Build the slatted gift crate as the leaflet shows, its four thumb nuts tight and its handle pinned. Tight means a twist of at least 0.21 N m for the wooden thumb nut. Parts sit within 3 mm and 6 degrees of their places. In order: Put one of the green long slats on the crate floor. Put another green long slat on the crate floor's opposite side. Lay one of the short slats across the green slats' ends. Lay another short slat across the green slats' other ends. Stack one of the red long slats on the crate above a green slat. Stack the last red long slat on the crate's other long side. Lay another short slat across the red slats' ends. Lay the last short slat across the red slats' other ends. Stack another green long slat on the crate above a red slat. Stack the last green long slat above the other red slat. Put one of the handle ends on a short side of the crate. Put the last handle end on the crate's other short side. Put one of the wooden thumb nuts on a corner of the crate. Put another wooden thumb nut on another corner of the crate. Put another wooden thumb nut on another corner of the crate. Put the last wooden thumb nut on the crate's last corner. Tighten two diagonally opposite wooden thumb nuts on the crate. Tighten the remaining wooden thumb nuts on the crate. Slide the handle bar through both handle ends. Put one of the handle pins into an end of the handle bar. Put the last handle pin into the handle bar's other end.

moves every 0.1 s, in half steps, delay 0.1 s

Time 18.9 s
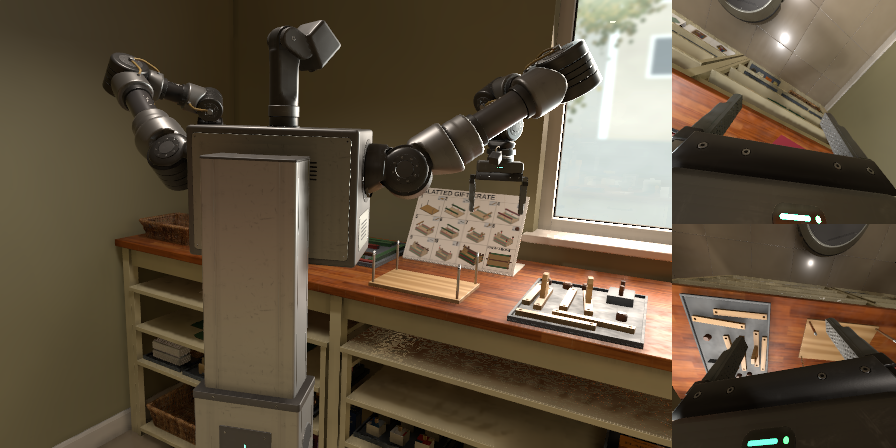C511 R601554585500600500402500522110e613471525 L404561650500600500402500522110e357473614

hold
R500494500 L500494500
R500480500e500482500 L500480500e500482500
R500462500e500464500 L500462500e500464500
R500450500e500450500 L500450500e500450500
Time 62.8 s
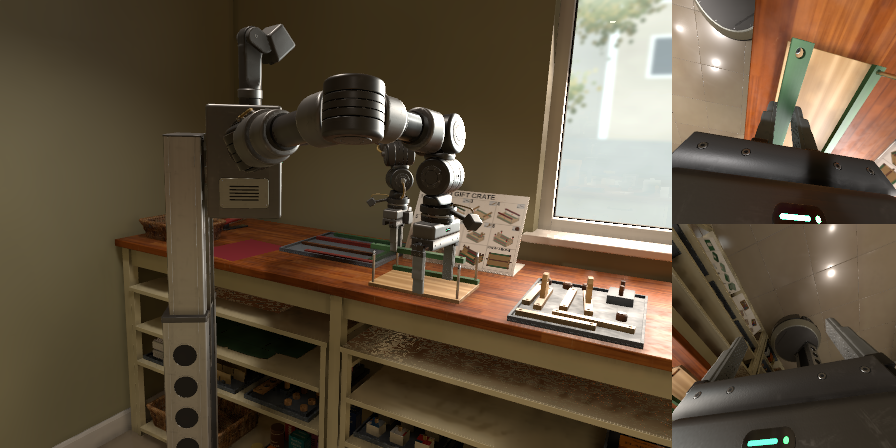C511 R547578503500600500437500422110e503494464 L546595646500600500552500585021e529500698

hold
hold
hold
hold
hold
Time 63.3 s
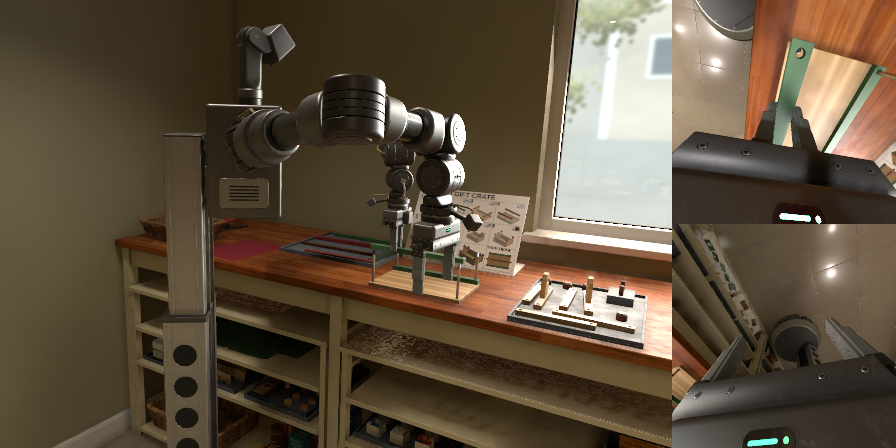C511 R547578503500600500437500422110e503494464 L546595646500600500552500585021e529500698

hold
L497500500
hold
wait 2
L497500500
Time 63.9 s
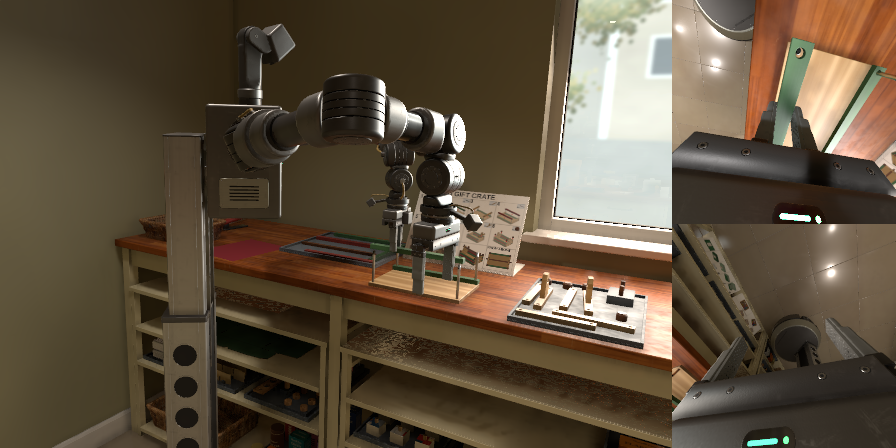C511 R547578503500600500437500422110e503494464 L546595646500600500552500585021e529500699

L496500499
hold
hold
L499500502
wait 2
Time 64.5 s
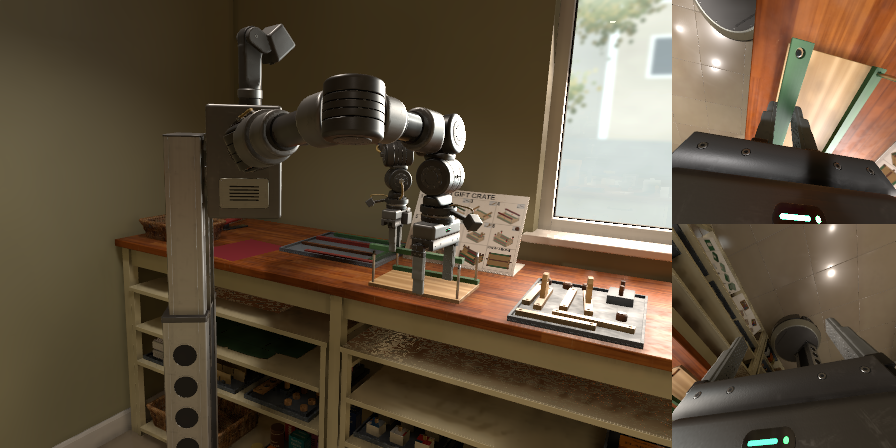C511 R547578503500600500437500422110e503494464 L545595646500600500552500585021e529500699

hold
L500510500
L500520497
L500518497
L500508500
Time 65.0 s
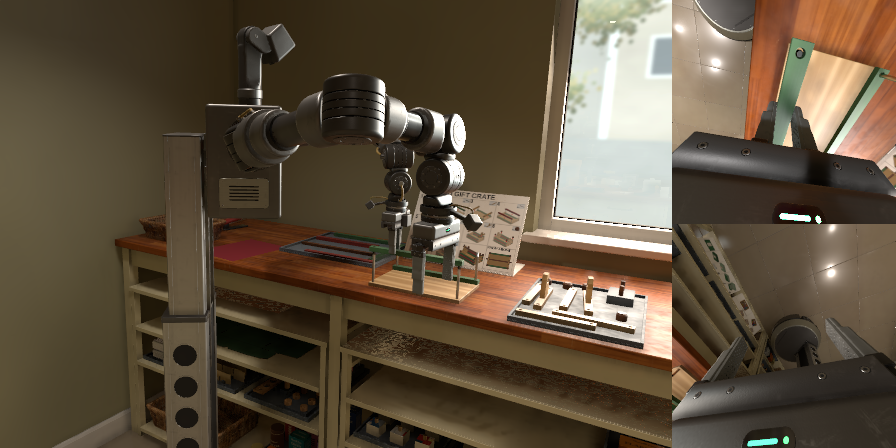C511 R547578503500600500437500422110e503494464 L545598646500600500552500585021e529502699

hold
hold
hold
L502544501
L503588502e507562490
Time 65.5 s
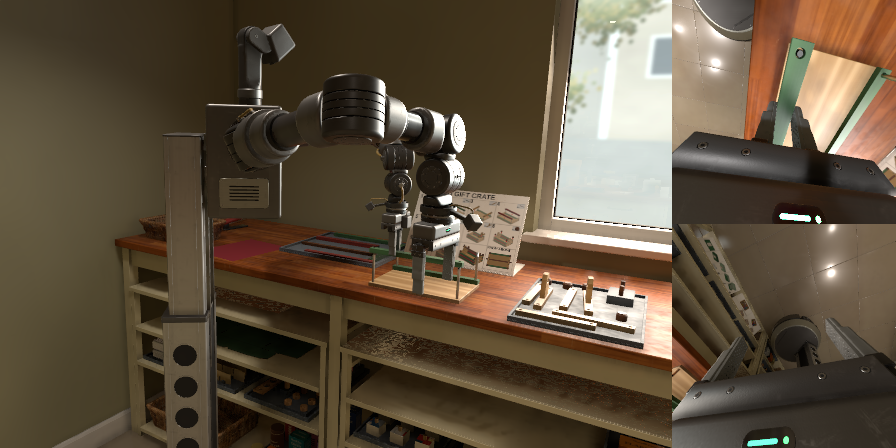C511 R547578503500600500437500422110e503494464 L545598646500600500552500585021e529502698

L502618504e509582484
L505608503e504572483
L500580503e501558488
L499548502
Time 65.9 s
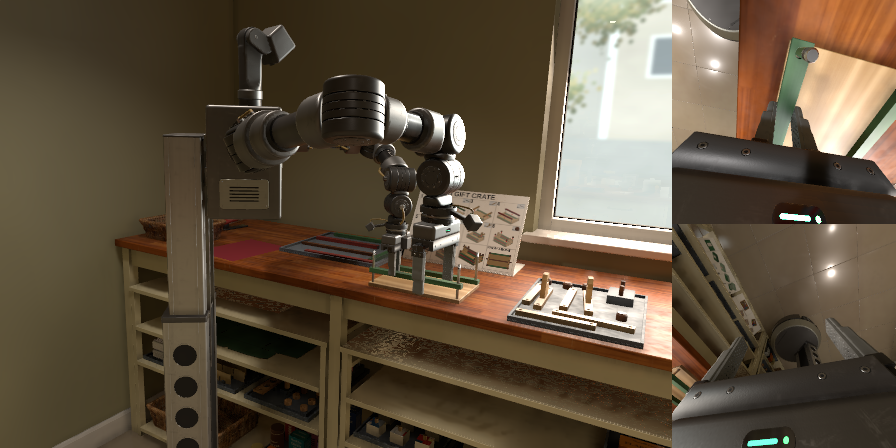C511 R547578503500600500437500422110e503495464 L545617646499600500553501585021e531515696

L498522503
hold
L499504502500500500500
hold
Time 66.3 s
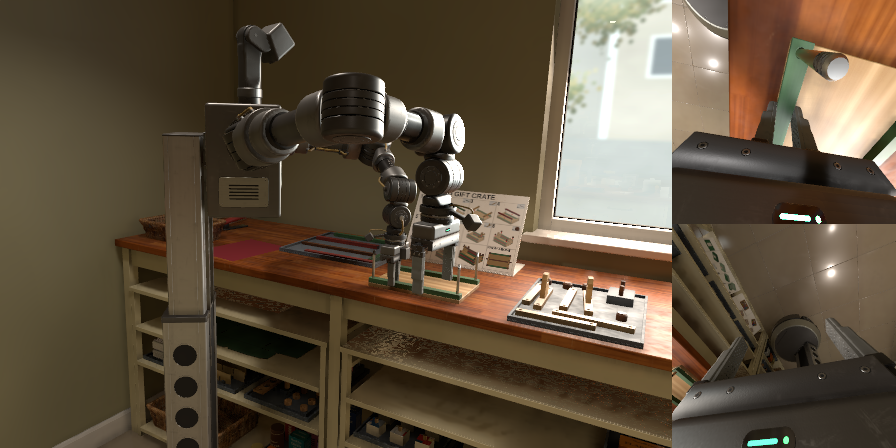C511 R547578503500600500437500422110e503494464 L545623646500600500553500585021e530520695

hold
L499502502500500500515
L500498500500500500512
hold
